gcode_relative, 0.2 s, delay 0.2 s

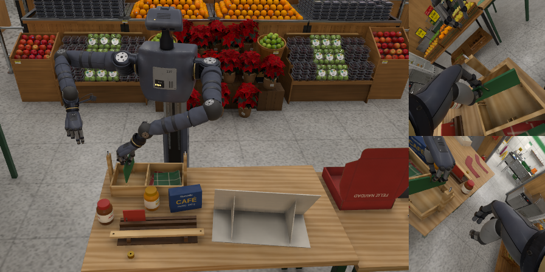R 433 -349 245, 0 0 -100, 91 42 0, 22, tips 15 28 124, 23 65 126, 6 66 125, -10 40 66, -22 39 60. L 467 -117 157, 1 -1 -100, -17 99 -1, 0, tips 15 -38 123, 24 -51 125, 7 -52 124, -10 -43 56, -22 -42 51. Base. Camera 1760 414 1231, -82 -10 -56, -14 99 2

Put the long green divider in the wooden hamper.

T1 G91 G1 X0.0 Y0.0 Z0.0 A0.0 B0.0 C0.0 S22.2
T2 G91 G1 X-0.4 Y0.6 Z-0.7 A-0.2 B0.0 C0.2 S0.3
